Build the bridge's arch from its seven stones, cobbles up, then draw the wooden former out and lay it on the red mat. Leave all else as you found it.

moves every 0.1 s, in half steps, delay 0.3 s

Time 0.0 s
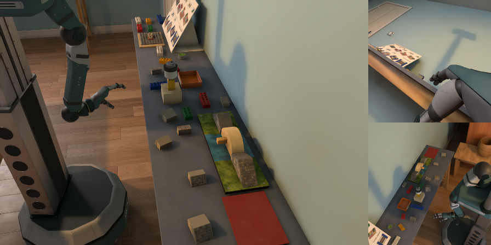C538 R427703557563554556547416528096t515488623i521606624m504606625e401613532

hold
B500500498
B500500494
B500500487
B500500479
B500500472
B500500466
B500500460
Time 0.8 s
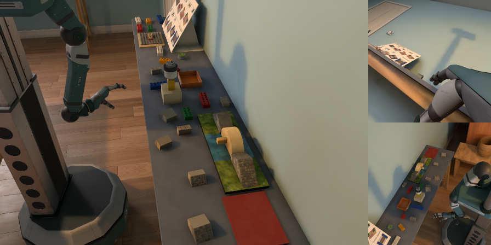C538 R427703556564554555548416527096t515488623i521606624m504606625e402613531

B500500454
B500500448
R502500498 B500500443
B500500437
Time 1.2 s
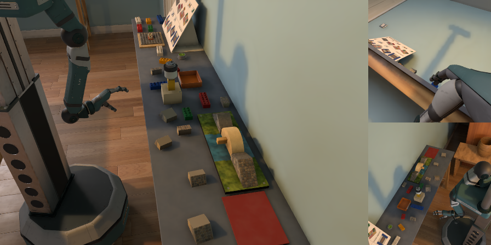C538 R431703550568554549550416522096t515488623i521606624m504606625e403613527

B500500432
R500500500500500500500 B500500428
B500500424
B500500421
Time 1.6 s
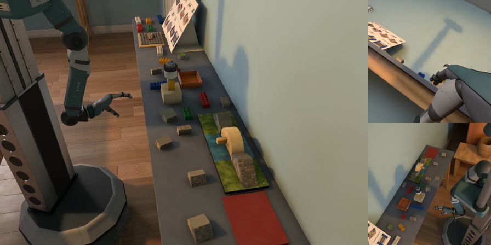C538 R437703537576554537553416514096t515488623i521606624m504606625e406613519

R499500498 B500500418
B500500415
B500500413
B500500411
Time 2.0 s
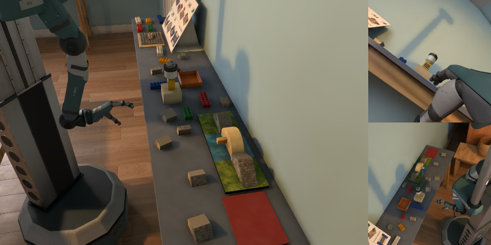C538 R441703520582554520555416502096t515488623i521606624m504606625e407613509

B500500410
B500500410
B500500410
B500500410
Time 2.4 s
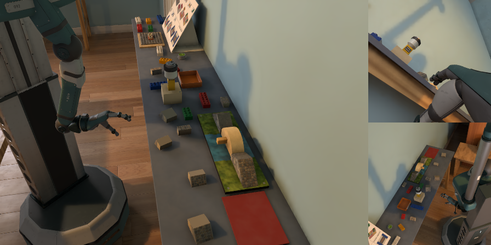C538 R441703499584554499554416489096t515488623i521606624m504606625e405613497

B500500411
B500500414
B500500416
B500500418
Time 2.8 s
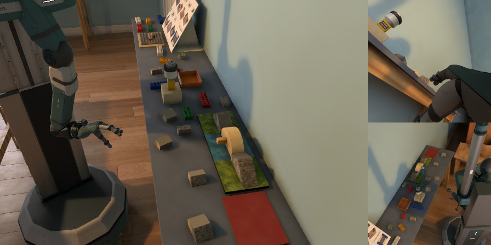C538 R436703478581554478549416475096t515488623i521606624m504606625e400613485

B500500422
B500500425
B500500430
B500500434
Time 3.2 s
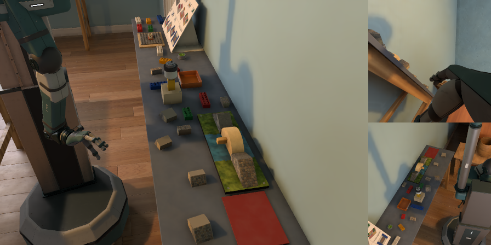C538 R426703460573554459542416464096t515488623i521606624m504606625e393613475

B500500440
B500500444
B500500450
R500500500 B500500456
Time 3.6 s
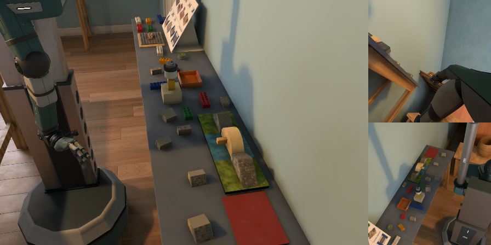C538 R414703447564554445533416456096t515488623i521606624m504606625e386613469

B500500463
B500500469
B500500475
B500500482
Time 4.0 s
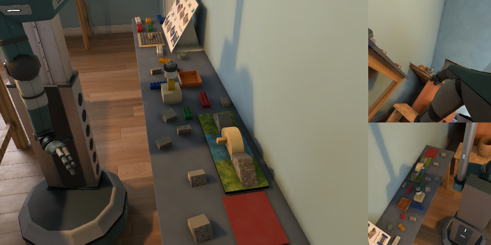C538 R404703439555554436527416452096t515488623i521606624m504606625e379613465

R502500502 B500500489
B501500496
B507500505
B519500515
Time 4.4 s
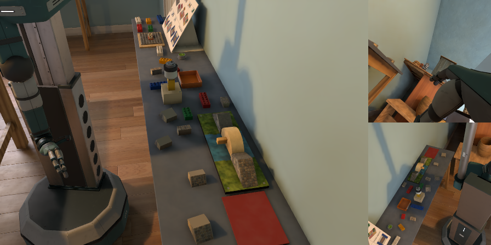C538 R399703436550554432523416450096t515488623i521606624m504606625e376613464

R500500498 B532501525
B544501534
B554502540
R502500500500500500500 B561502545
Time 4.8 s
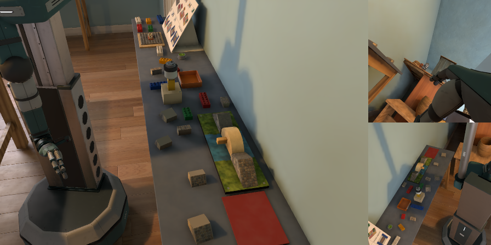C538 R400703434551554433524416451096t515488623i521606624m504606625e376613461

B566503549
B567503551
B566503550
B562503546
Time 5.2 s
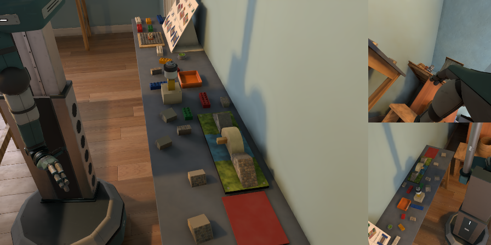C538 R407703418558554439529416453096t515488623i521606624m504606625e381613442

B556502541
B547502534
B536501526
B523501517
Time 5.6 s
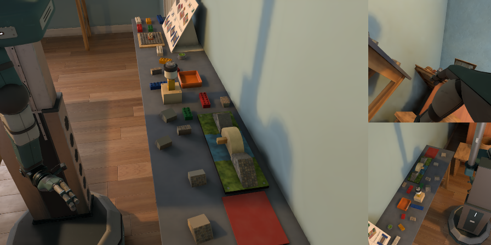C538 R419703398566554448535416458096t515488623i521606624m504606625e390613419

R498498502 B510500507
hold
hold
R500500500
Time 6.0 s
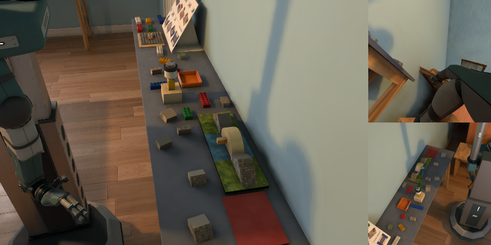C538 R428703388570554453539416461096t515488623i521606624m504606625e396613406

hold
hold
hold
R499500504503498505500t500505501i500495501m500494500
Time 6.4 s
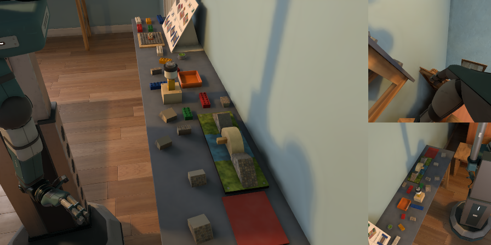C538 R428703388570554453538416461096t515488623i521606624m504606625e397613406

R501498506505498509500t500511501i500488501m500488500
R506494511509494516500t500511501i500487501m500488500
R509490516513492520500t500506500i500496500m500495500
R515482519514490525500t500505500i500497500m500495500
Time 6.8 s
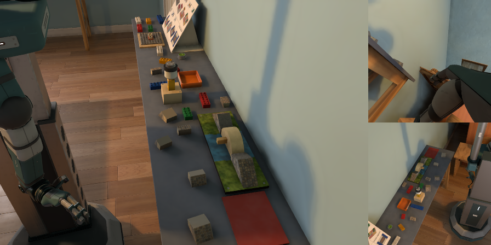C538 R427703388569555454540417460096t515489623i521604625m504605625e397613405

R519476519513488529500t500505501i500497500m500498500
R525472522513486529500t500518501i500488501m500494500
R530468525513484529500t500506500i500497500m500498500
R536462526511482528500t501515499i500492500m500494500
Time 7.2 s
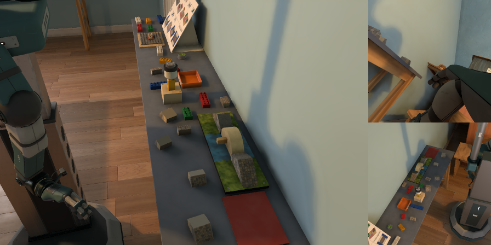C538 R429701391563568462552427457079t515500624i521594626m504594625e408606400

R542456529511480528500t500491499i500505499m500501500
R547456532510478526500
R552456537508478526500
R556456542506476523500
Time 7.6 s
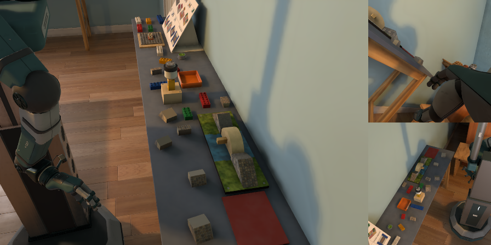C538 R434695397551583475571444458061t515512625i521586626m504589625e425591397

R559454549506474523500i500501500
R562452555504472523500
R565450560503472521500
R566450566501472518500
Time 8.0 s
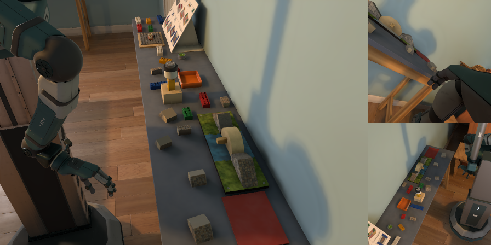C538 R444687404537592487586460467072t515503624i521590625m504591625e440573402

R567450572501472518500
R566452576499472516500
R564454580500472514500
R559454583500474512500
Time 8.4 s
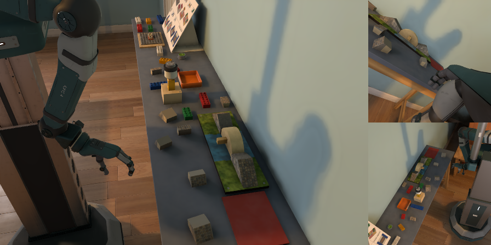C538 R456677416525597494596475485073t515502624i521591625m504591625e450552414

R555452584500476512500
R552452586498476510500
R550450588499476508500
R546448589497476508500
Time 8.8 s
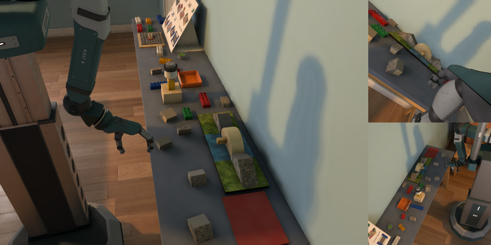C538 R469667432515599497599485504073t515502624i521591625m504591625e453534429

R541446590497478506500
R535446591499480506500
R531446593499480506500
R529444592497480504500
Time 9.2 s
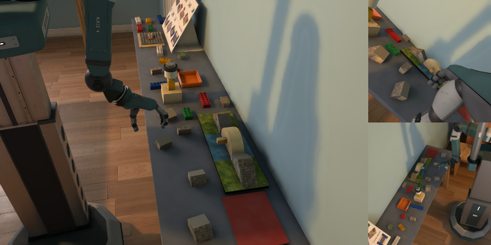C538 R479657449509600497597492521073t515502624i521591625m504591625e450519441

R525444591497480504500
R521442591497482504500
R519438592499482504500
R513436591500482502500
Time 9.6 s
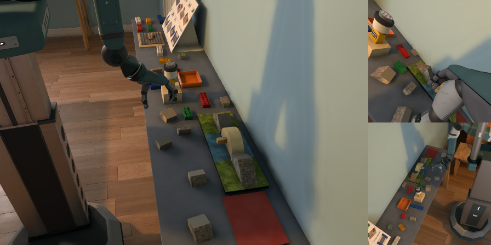C538 R486646468506600497593496535073t515502624i521591625m504591625e445507452

R508436587498482502500
R503444576498486502500
R499454563500488502500
R499470544500492502500
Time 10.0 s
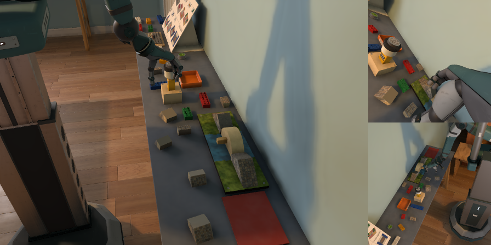C538 R490634486504600496588498547073t515502624i521591625m504591625e438498459

R499480530
R499490516500498500500
hold
hold
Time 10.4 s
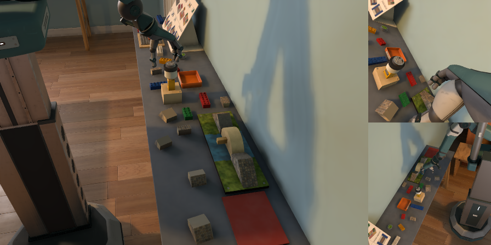C538 R490624498503600495583500555073t515502624i521591625m504591625e432492463

hold
R498504500
R498512500e500510500
R500522500e500522500
R500534500e500534500
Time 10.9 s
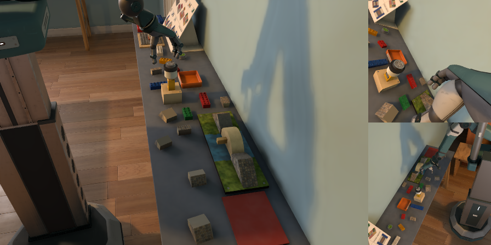C538 R490623501503600495583500556073t515502624i521591625m504591625e431492464

R500544500e502544500
R498552500e504550503
R500548500e502548500
R500546500e500546500
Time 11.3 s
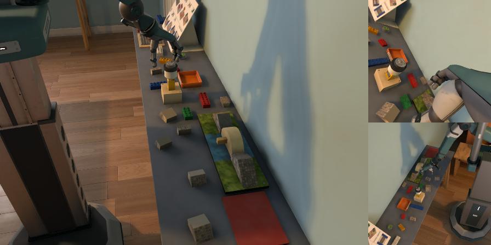C538 R490627501503600495583500556073t515502624i521591625m504591625e432496464

R500544500e500544500
R498540500e500540500
R500540500e500540500
R500540500e498540500
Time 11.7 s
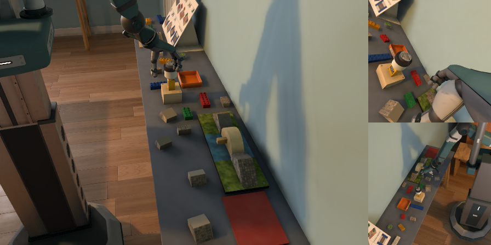C538 R490638501503600495583500556073t515502624i521591625m504591625e432506464

R500542500e498542500
R500542500e498542500
R498546500e500546500
R500546500e500546500
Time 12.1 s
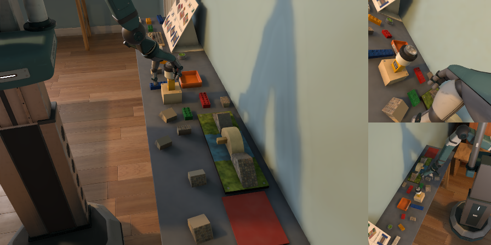C538 R490646501503600495583500556073t515502624i521591625m504591625e432515465

R500546500e500546500
R500544500e500546500
R498544500e500544500
R500542500e500542500
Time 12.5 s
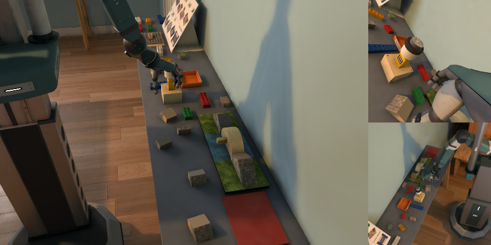C538 R490656501503600495583500556073t515502624i521591625m504591625e432524465

R500534500e498536498
R500524500e494528497
hold
hold
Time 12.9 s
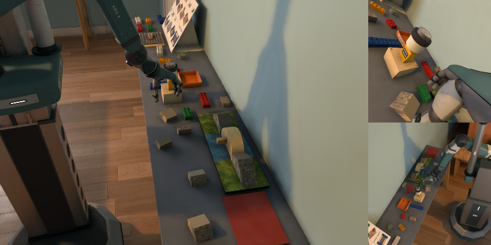C538 R490665501503600495583500556073t515502624i521591625m504591625e432533465

hold
hold
hold
R500508500
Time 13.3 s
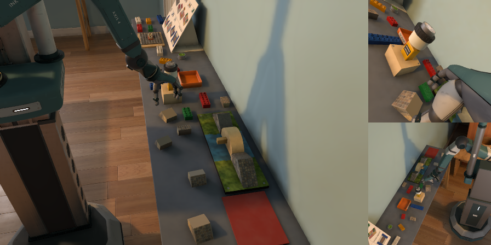C538 R490668501503600495583500556073t515502624i521591625m504591625e431537464

R500518498
R502532498
R502542498
R502550498
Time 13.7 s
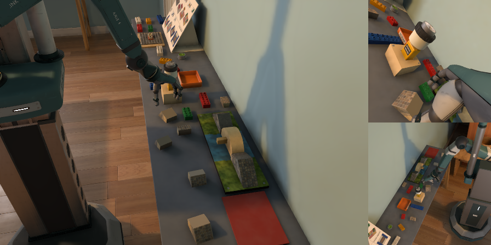C538 R490669501503600495583500556073t515502624i521591625m504591625e431537464

R502554498
R502548500
R500538500
R500526500
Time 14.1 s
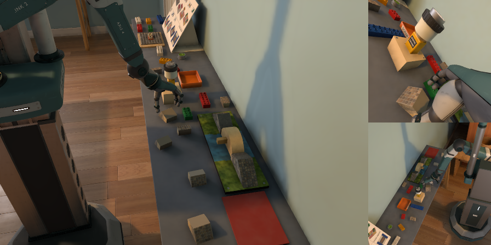C538 R490678500503600495583500556073t515502624i521591625m504591625e435543466

R498518498
R500508500
hold
R500500500
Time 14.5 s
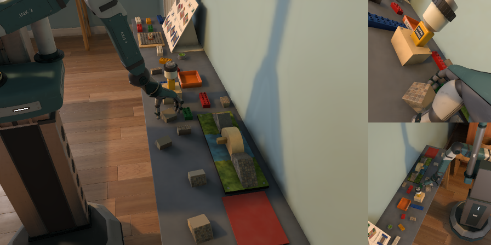C538 R491685500503600495583500556073t515502624i521591625m504591625e437550467

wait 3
Rt500505500i500495500m500495500
hold
Rt500505500i500495500m500495500
Rt500505500i500495500m500495500
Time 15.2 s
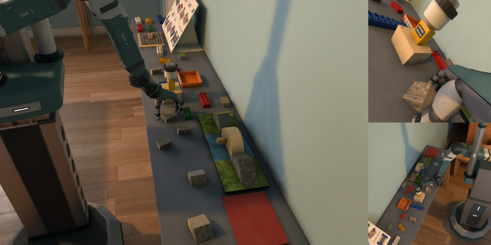C538 R491686500503600495583500556073t515503624i521591625m504591625e438551467

Rt500505500i500495500m500495500
Ri500495500m500495500
Rt500504500i500495500m500495500
Rt500504500i500495500m500495500
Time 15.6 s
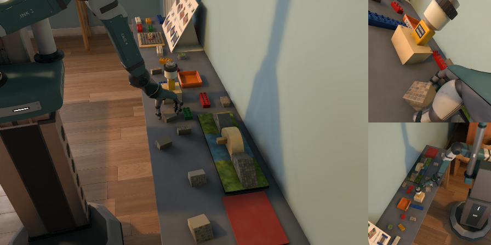C538 R491686500503600495583500556060t515509624i521584625m504584625e438551467

Rt500504500i500495500m500495500
Rt500504500i500495500m500495500
Rt499500500i500499500m500499500
Rt500507499i500496499m500498499
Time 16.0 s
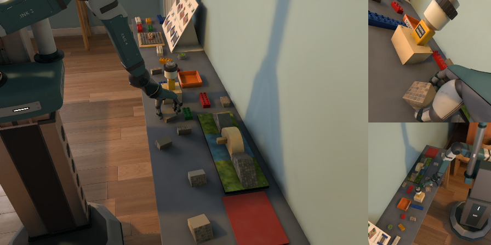C538 R491686500503600495583500556050t515514624i521578625m504578625e438551467

Rt501515498i500492499m500496499
Rt501521496i500488498m500494498
Rt501519497
Rt501520496i499486497m500492498
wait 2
R500490500i500487498
R500480500
R502462502
R506448503
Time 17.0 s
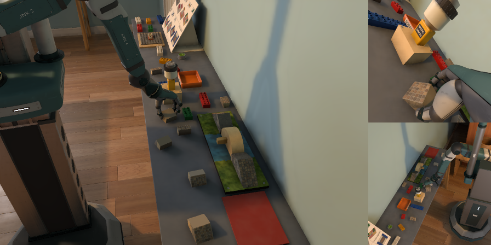C538 R491686500503600495583500556045t515516624i521575625m504576625e438552467

R509440506
R513438508
R518438511
R522442512
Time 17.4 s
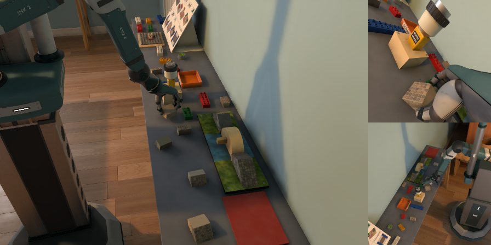C538 R491679501504600495583500556045t515516624i521575625m504576625e436546466

R524450512
R522462512
R517474509
R511484508
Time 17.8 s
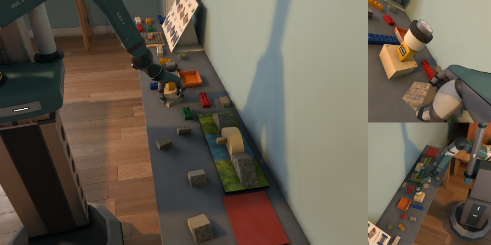C538 R495667503503600495583500556045t515516624i521575625m504576625e432538464

R506492503
hold
R500498500
hold
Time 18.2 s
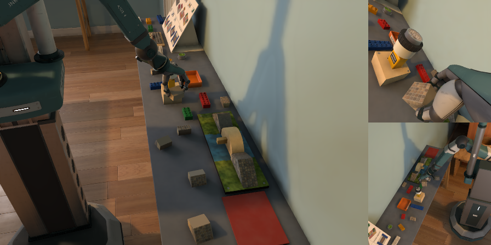C538 R498661505503600495583500556045t515516624i521575625m504576625e431536464

hold
B506500501
B515500503
B527500506
B538500509
